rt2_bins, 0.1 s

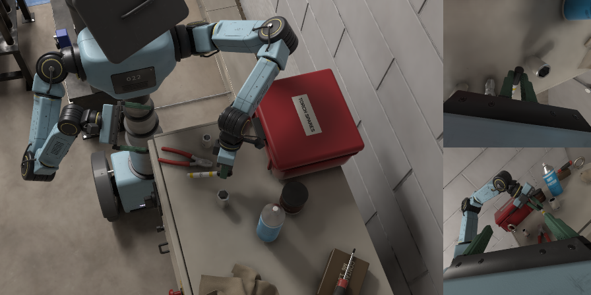R 346 -7 192, 34 94 -7, 84 -33 -43, 110. L 489 197 78, 27 -17 -95, 83 -46 32, 16. Camera 1107 -39 1576, -42 15 -90, 27 96 3

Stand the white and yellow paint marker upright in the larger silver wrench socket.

0 128 128 128 128 128 128 0 128 128 130 132 123 124 254
